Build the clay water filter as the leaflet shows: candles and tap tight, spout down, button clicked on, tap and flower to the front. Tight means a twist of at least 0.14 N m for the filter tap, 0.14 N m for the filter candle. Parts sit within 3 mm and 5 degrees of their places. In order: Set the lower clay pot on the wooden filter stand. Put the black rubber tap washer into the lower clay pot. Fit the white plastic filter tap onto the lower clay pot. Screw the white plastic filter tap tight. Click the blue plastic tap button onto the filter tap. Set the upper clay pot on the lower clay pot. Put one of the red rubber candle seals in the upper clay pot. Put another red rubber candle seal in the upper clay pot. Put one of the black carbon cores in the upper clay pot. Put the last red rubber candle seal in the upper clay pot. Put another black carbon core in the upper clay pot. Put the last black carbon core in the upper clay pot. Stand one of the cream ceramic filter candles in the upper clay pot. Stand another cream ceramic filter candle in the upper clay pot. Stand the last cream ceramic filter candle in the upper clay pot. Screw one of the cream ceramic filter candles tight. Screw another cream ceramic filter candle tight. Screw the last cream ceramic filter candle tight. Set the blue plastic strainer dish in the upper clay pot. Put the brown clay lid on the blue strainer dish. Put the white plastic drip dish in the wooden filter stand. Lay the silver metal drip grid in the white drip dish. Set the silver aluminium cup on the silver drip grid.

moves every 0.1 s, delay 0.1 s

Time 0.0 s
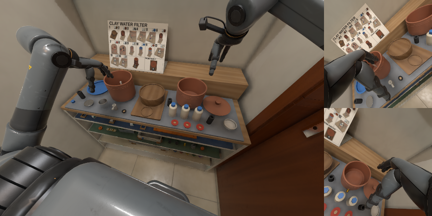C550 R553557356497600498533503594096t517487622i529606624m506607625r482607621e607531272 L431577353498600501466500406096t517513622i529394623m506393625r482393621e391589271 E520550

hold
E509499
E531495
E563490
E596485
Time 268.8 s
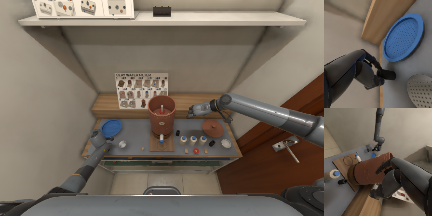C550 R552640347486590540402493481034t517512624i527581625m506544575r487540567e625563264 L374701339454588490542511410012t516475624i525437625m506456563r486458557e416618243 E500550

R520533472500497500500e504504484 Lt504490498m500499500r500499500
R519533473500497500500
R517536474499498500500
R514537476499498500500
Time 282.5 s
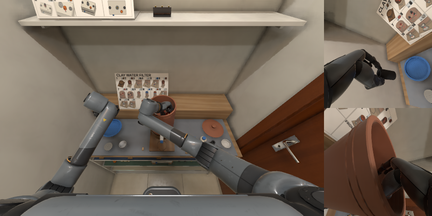C550 R511647358541591488541494591022t516518624i526570625m506544568r487542560e548610281 L404625347454588490542511410013t517475624i525437625m506455563r486457556e413616248 E500550

R500505500
R500505500
R500504500
hold
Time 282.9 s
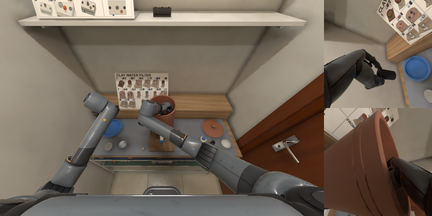C550 R511649358541590488541494591022t516518624i526570625m506544568r487542560e548610281 L404625347454588490542511410013t517475624i525437625m506455563r486457556e413616248 E500550

hold
hold
Rt500503500i500498500
Rt501500500i500499500
Rt500499500i500501500
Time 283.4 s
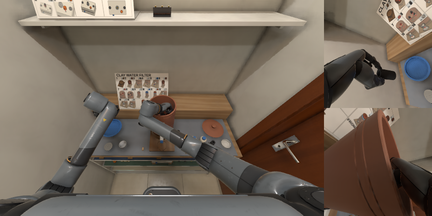C550 R511649358541591488541494591023t516517624i526571625m506544568r487542560e548610281 L404625347454588490542511410013t517475624i525437625m506455563r486457556e413616248 E500550

Rt500498500i500501500
Rt500498500i500502500
Rt500497500i500503500
Ri500504500m500500501r500500501
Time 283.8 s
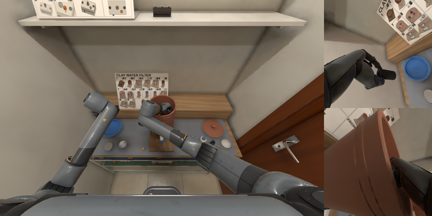C550 R511649358541591488541494591027t516515624i526573625m506544568r487542560e548610281 L404625347454588490542511410013t517475624i525437625m506455563r486457556e413616248 E500550

Rt501500500i500504500m500500504r500499503
Rm500500505r500499505
Rt500502500m500500505r500499505
hold
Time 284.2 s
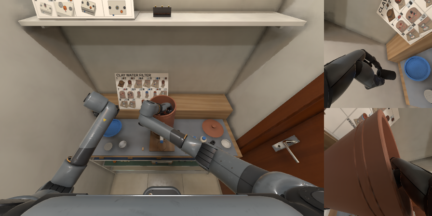C550 R511649358541591488541494591029t517515624i526576625m506544573r487541565e548610281 L404625347454588490542511410013t517475624i525437625m506455563r486457556e413616248 E500550

Rt500501500
R501499499m500500501r500500501
R501497499
R500494500
R499490500
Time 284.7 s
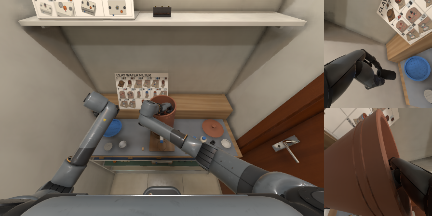C550 R511648358541591488541494591028t517516624i526576625m506544575r487540566e548610281 L404625347454588490542511410013t517475624i525437625m506455563r486457556e413616248 E500550

R499486500 Lt501490498i499509498
R500482500
R501479500
R501477500 L501499500
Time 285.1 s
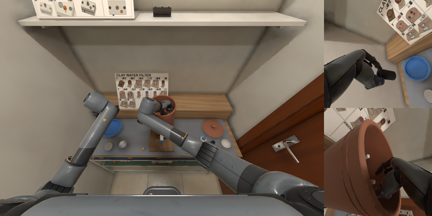C550 R511642358541591488541494591028t517516624i526576625m506544575r487540567e548610282 L404625347454588490542511410012t516475624i525437626m506455563r486457556e413616248 E500550

R500475500500498500500 L502497500500501500500
R500474499500496500500e506495507 L503495500
R501473498500495500500 L505493500500501500500
R503472498500493499500 L508491501500502500500
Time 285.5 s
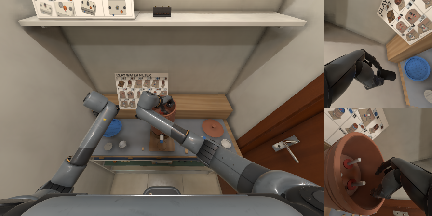C550 R511631358541591490537494592028t517516624i526576625m506544575r487540567e551608284 L405623347454588490541511409012t516475624i525437626m506455563r486457556e413615249 E500550

R509473497500492499500 L512490502500503500500
R515478494500493500500 L516489502500503500500t503489498i499509497
R522484492500494500500t500501500i500499500 L521488503500503500500
R530490491500495500500 L525488503500504500500
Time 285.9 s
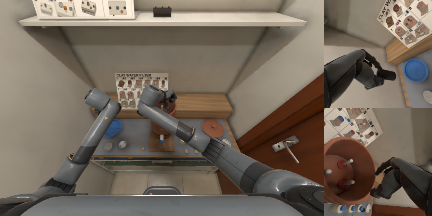C550 R516620356542591495527493596028t517516624i526576625m506544575r487540567e559609283 L411619348454588492537511408012t516475624i525437625m506455563r486457556e415616252 E500550

R536494490500495500500 L529488503500504500500
R540497488501496500500 L531488504500504500500
R541501487501497500500t500501500e537506480 L532489504500505500500
R541504487500497499500 L533491504499505500500
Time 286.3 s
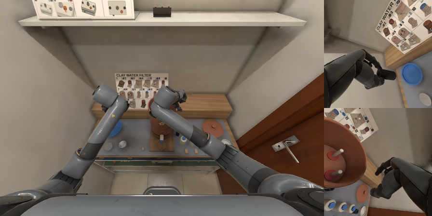C550 R532618351542591499520492598027t517516624i526576625m506544575r487540567e574612276 L424614350453588495531511405012t516475624i525436625m506455563r486457556e419616258 E500550

R541508488 L535492505500504500500
R540512489 L537494505500504500500e513497516
R539517490 L540496505500505499500e514497516
R539521490501501500500 L541497506500505499500
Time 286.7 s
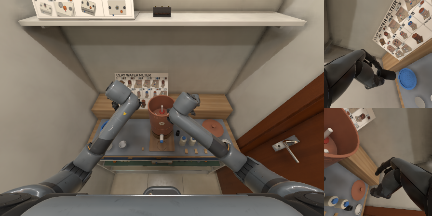C550 R551622347543591500517492598026t517517624i526576625m506544575r487540567e588614263 L440611352453588498524511404012t516475624i525436625m506455563r486457556e425615266 E500550

R539523489 L542497505500505500500
R540524489500502500500 L542497505500505500500
R539525490 L541499505500505500500
R537526490500502500500 L539499505500504500500
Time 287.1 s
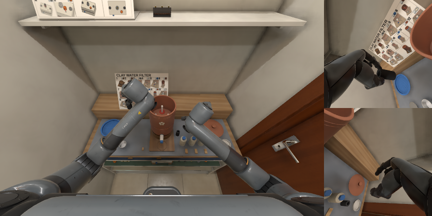C550 R568632342542591499520492598026t517517624i526576625m506544575r487540567e598612248 L458610355453588502517511402012t516475624i525436625m506455563r486457556e434614273 E500550

R534528490e518491473 L536499504500503499500
R530530491500501500500 L533500503500503499500
R527532492500501500500 L529500503
R523533492500501500500 L525500503
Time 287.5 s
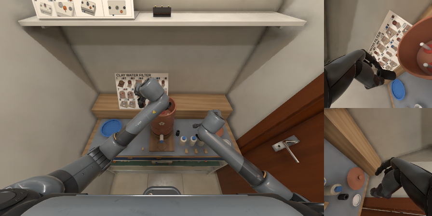C550 R583645338542591498522492597026t517517624i526576625m506544575r487540567e604609237 L474609357453588504512511401012t516475624i525436625m506455563r486457556e442612278 E500550

R522535493500502499500 L523501503
R521537493 L522502503e512494508
R518537493501501500500 L520502503
R516534494 L517504502500499500500
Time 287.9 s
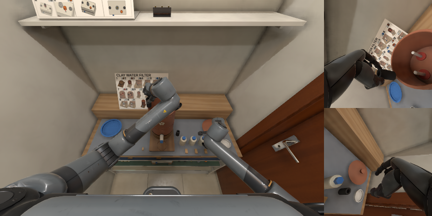C550 R593661335543590497524492597026t517517624i526576625m506544575r487540567e605608232 L484610358453588504512511401012t516475624i525436625m506455563r486457556e448610281 E500550

R513532495e500500497 L514506502500498500500
R510530496500501500500 L510508501500496500500
R507529498 L506510501501494499500
R503527499 L503512501501493500500
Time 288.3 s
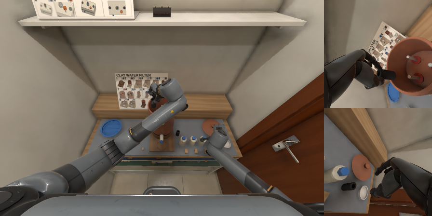C550 R598675333543590497525492596026t517517624i526576625m506544575r487540567e603609231 L490613359453588502517511402012t516475624i525436625m506455563r486457556e453609282 E500550

R501525499 L500514500500493500500
R501525500 L500514500500493500500
R501523500 L500513500500493500500
R501521500 L501512500500493500500
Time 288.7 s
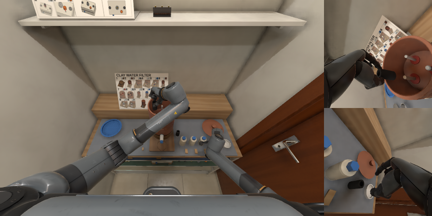C550 R599687333543590497525492596026t517517624i526576625m506544575r487540567e600612233 L490619359453588497528511405012t516475624i525436625m506455563r486457556e456609281 E500550

R501519500 L501512500500494500500
R500518500 L500511500500495500500
R500515500 L499511500500496500500
R499512500e499501505 L499510500500496500500e500498503
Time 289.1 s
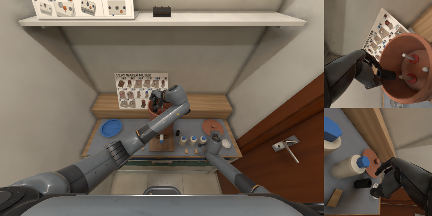C550 R599695333543590497525492596026t517517624i526576625m506544575r487540567e597614235 L490624359453588493536511407012t516475624i525436625m506455563r486457556e458609280 E500550

R499510500 L500509500500497500500e497497505
R501509500 L500507501500497500500e497497504
R500507500 L500505501e499498503
R500504500 L500503500500499499500e500499501
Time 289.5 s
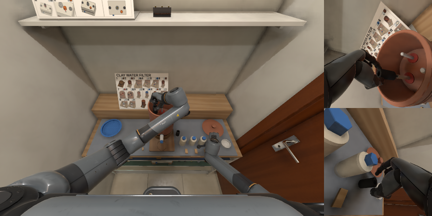C550 R599700333543590497525492596026t517517624i526576625m506544575r487540567e596615237 L490628360453588490541511409012t516475624i525436625m506455563r486457556e457608282 E500550

R500502499
hold
L500500500
hold
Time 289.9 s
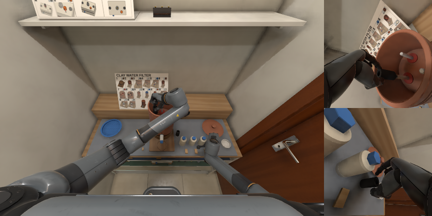C550 R599701333543590497525492596026t517517624i526576625m506544575r487540567e596615237 L490629360454588490541511410012t516475624i525436625m506455563r486457556e457608282 E500550

L500500500
hold
L499501499
R500500500 L499502499
L500503499
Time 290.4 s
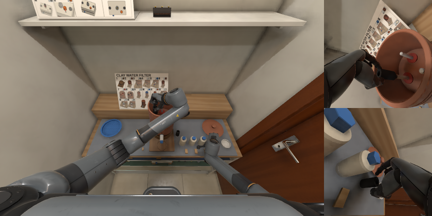C550 R599701333543590497525492596026t517517624i526576625m506544575r487540567e596615237 L490629359454588490541511409012t516475624i525436625m506455563r486457556e457609282 E500550

R500500501 L500503500
L500503500
L500504500
L500504500
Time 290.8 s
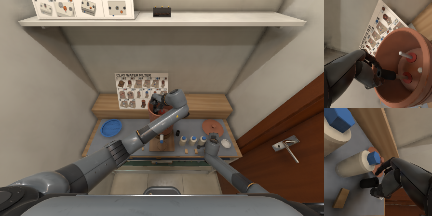C550 R599701334543590497525492596026t517517624i526576625m506544575r487540567e596615237 L490631359454588490541511409012t516475624i525436625m506455563r486457556e457609281 E500550

Rt500506500i499494500 L500503499
L500503499
Rt500506500i499494500 L500504500
Rt500506500i499494500 L500505500
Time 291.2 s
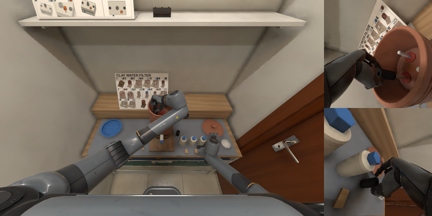C550 R599701334543590497525492596018t517522624i526570625m506544575r487540567e596615237 L490633359454588490541511410012t516475624i525436625m506455563r486457556e457609281 E500550

Rt500506500i499494500 L500505500
Rt500506500i499494500 L500506500
Rt501503499i500496499 L500507500
Rt501507498i499492498m500500498r500500498 L500508500
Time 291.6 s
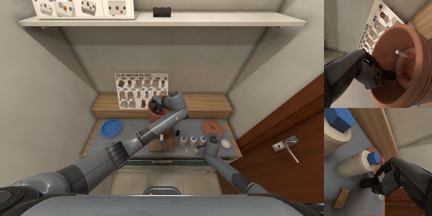C550 R599701334543590497525492596013t516525624i525566626m506544575r487540567e596615237 L490635359454588490541511409012t516475624i525436625m506455563r486457556e457610280 E500550

Rt501510497i499490496m500500497r500500497 L500509500
Ri499491497 L500510500
Rt502512497i499489497m500500497r500500497 L499510500
Rm500500497r500500497 L499509499
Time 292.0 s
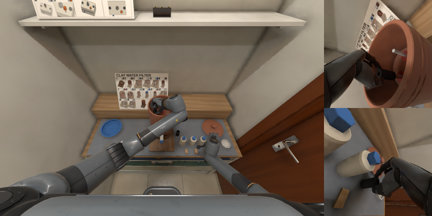C550 R599701334543590497525492596012t515526624i525565625m506544572r487541563e595615237 L490640359454588490541511409012t516475624i525436625m506455563r486457556e457610279 E500550

Rt503511498m500500497 L499509499
Rm500500497r500500497 L500510500
L500510500
Rm500500497r500501497 L500509500
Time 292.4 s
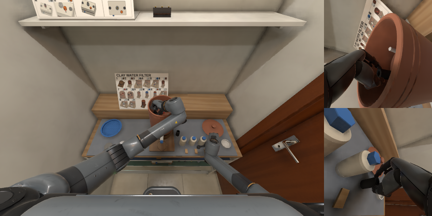C550 R599701334543590497525492596012t515526624i525565625m506544568r487541560e596615237 L490644359454588490541511410012t516475624i525436625m506455563r486457556e457611278 E500550

L500507500
Rm500500497r500501498 L500506500
L500506500
L500505500
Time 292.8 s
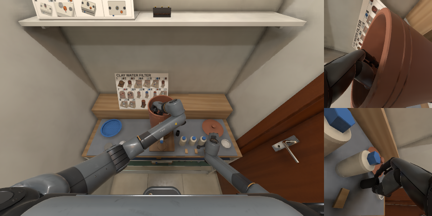C550 R599701334543590497525492596012t515526624i525565625m506544565r487542557e596615238 L490647359454588490541511410012t516475624i525436625m506455563r486457556e457611278 E500550

Rt504511498m500501499r500501499 L500504500
hold
L500501500
Lt503490498i499510497
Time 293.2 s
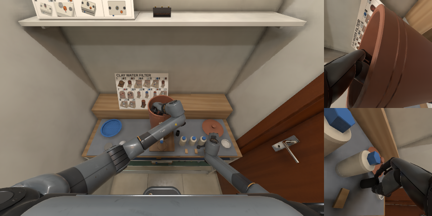C550 R599701334543590497525492596013t516526624i525565625m506545564r486543556e596615237 L490648359454588490541511410012t516475624i525436625m506455563r486457556e457612277 E500550

hold
hold
L500500500
L500501500t502492498i499507498
Lt501497499i500503499
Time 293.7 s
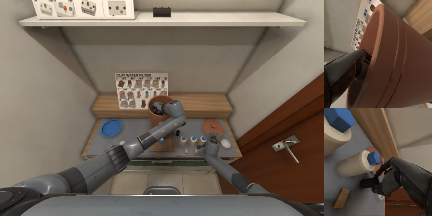C550 R599701334543590497525492596013t517526624i525565625m506545564r486543556e596615237 L490648359454588490541511409012t517475624i525436625m506455563r486457556e457612277 E500550

Lt500501500i500499500
Lt500501500i500499500
Lt500502500i500498500
Lt500502500i500498500
Lt501505500i501493500m500500502r500501502
Lt500504500m500501506r500501505
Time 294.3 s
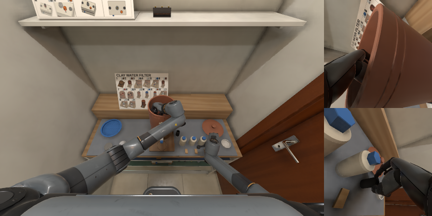C550 R599701334543590497525492596013t517526624i525565625m506545564r486543556e596615237 L490649359454588490541511409018t517478624i525432625m506455564r486457557e457612277 E500550

Lt500501500i500496500m500500506r500501505
Lt500499500m500500506r500501505
Lt500498500m500500506r500501505
Lr500501504
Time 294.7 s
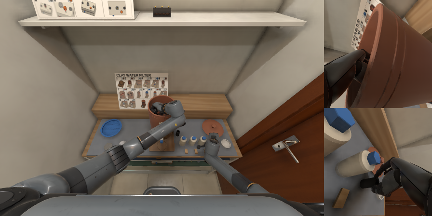C550 R599701334543590497525492596013t517526624i525565625m506545564r486543556e596615237 L490649359454588490541511409021t517480624i526428625m506456572r487459563e457612277 E500550

Lr500501503
R500498499 L499498500m500500501
R500496499 L499495500
R500493500 L500492500
